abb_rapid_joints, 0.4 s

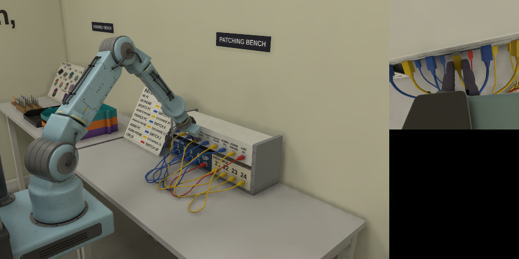R joints -20 43 -13 100 18 5 -7, 686 97 905, 56 -1 -83, -1 -100 1, 14. Torso joints 513. Base. Camera -251 -969 1446, 62 71 -33, 75 -66 0
MoveAbsJ [-20.0,43.3,-13.5,100.1,18.2,5.3,-7.1], vmax, fine, tool0;
g_MoveTo 14.0;
Set_torso [513.4];
Set_base [0.0,0.0,0.0];

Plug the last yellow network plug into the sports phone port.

MoveAbsJ [-19.6,44.7,-13.7,97.4,17.9,6.7,-7.4], vmax, fine, tool0;
g_MoveTo 8.0;
